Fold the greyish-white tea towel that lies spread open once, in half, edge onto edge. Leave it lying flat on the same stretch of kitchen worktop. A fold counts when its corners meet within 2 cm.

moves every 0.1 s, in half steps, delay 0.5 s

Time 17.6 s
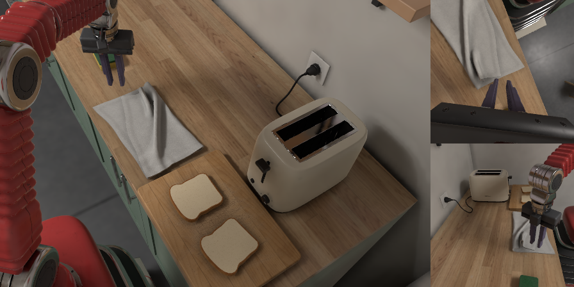C553 R440706458500600500400500500023

R501516497
hold
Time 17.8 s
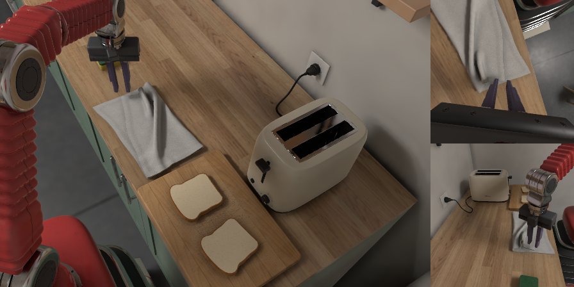C553 R443711457500600500400500493023

hold
R499498498
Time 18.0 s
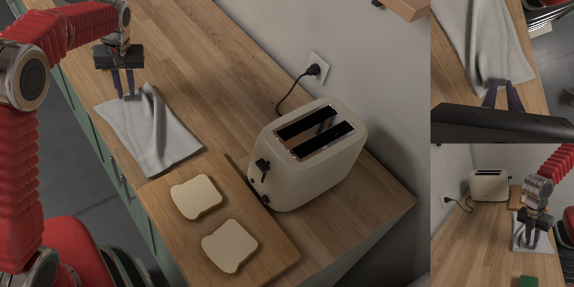C553 R446716456500600500400500492023

R500492500
hold
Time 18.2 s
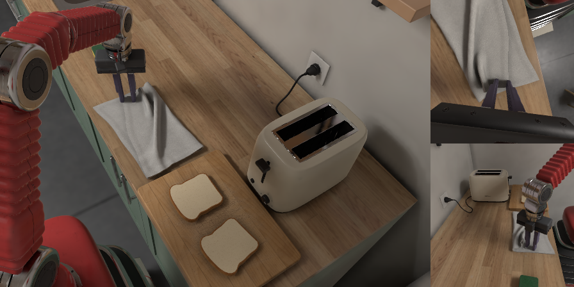C553 R446719456500600500400500492023

hold
R499498498
hold
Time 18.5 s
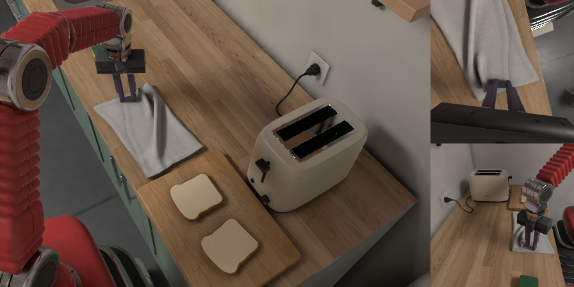C553 R446718455500600500400500492023

R500498500500500500490
R499498498500500500490
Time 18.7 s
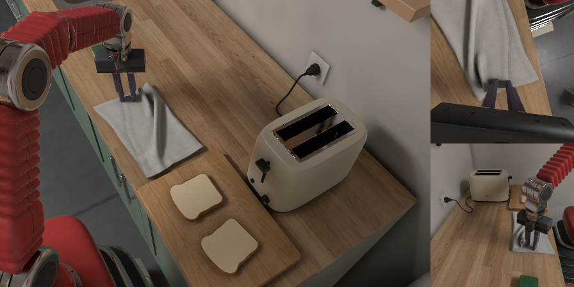C553 R446718456500600500400500492023

R501498497500500500490
hold
R500498500500500500493
R499498498500500500494
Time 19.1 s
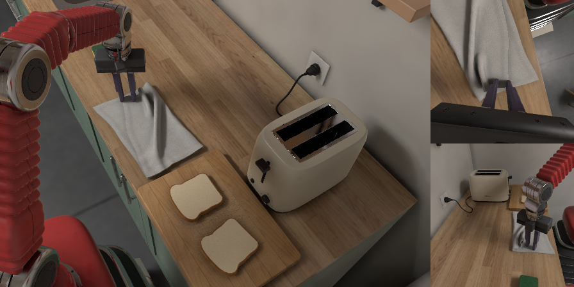C553 R446718455500600500400500492023

hold
R500498500500500500495
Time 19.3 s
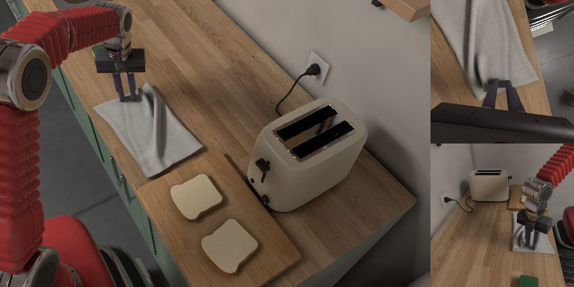C553 R446718455500600500400500492018

hold
hold
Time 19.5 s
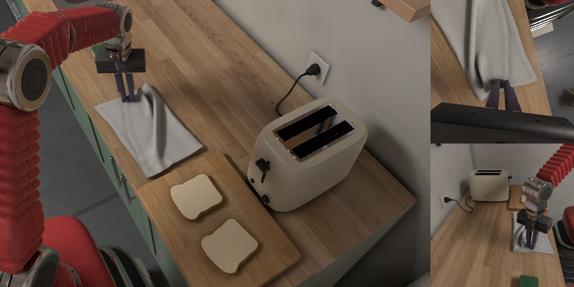C553 R446718455500600500400500492010

hold
hold
